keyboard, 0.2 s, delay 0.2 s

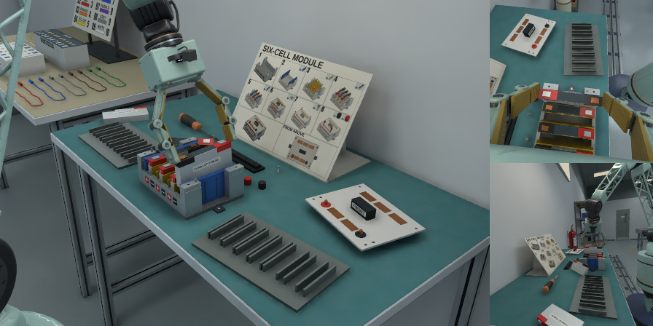R -95 520 1071, 35 86 -36, -78 6 -63, 147. Camera 668, 0 46 89, 100 0 0

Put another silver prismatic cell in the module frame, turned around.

> d1 f4 x18
